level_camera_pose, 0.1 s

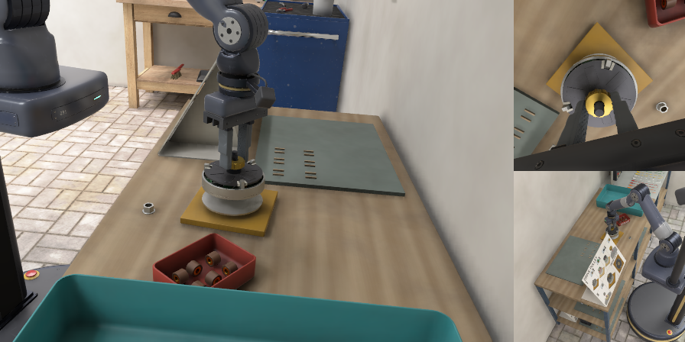R -18 338 741, 0 100 0, -66 0 -75, 33. Base. Camera 445, 3 44 90, 100 -7 0
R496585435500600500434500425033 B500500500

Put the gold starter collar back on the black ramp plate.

R495584435500600500434500425050
